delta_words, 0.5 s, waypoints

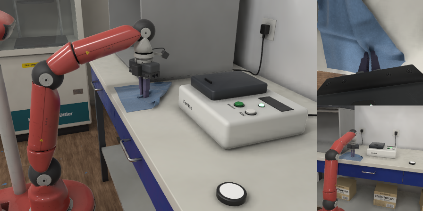R -50 401 1024, -1 100 0, 71 1 -71, 8. Camera 1315, 0 40 92, 100 0 0

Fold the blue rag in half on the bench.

R right 3 down 1 near 3 tipaway 0 close 4
